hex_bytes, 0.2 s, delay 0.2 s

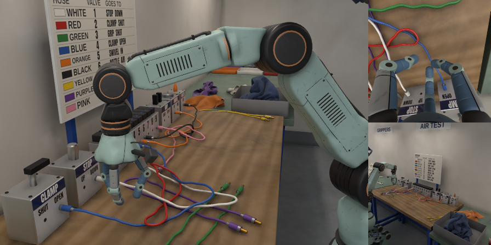R -141 373 646, 0 100 0, -89 0 -45, 21, tips 0 -34 147, 10 6 146, -9 5 147. Base. Camera 461, 0 30 95, 100 1 0

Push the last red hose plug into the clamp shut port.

74F8027D37FE8029A7D9F800800800800800800800800800800800800
